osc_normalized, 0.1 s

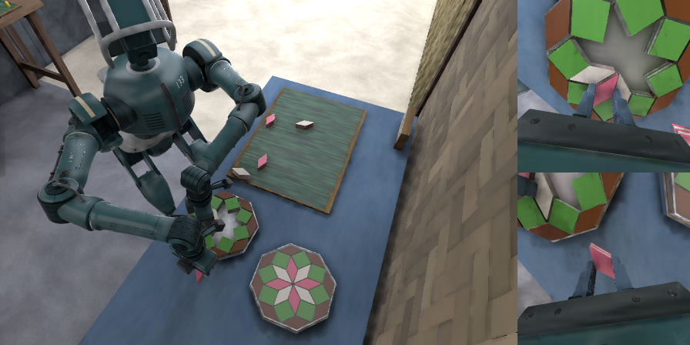R 567 -241 77, 0 0 -100, 97 25 0, 28. L 444 -128 41, 0 0 -100, 89 -46 0, 28. Base. Camera 891 -334 902, -43 42 -80, 70 72 0

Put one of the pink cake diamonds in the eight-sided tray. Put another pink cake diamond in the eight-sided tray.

[0.000, 0.000, 0.000, 0.000, 0.000, 0.000, 0.60, 0.000, -0.001, -0.003, 0.000, 0.000, 0.000, 0.24, 0.000, 0.000, 0.000]
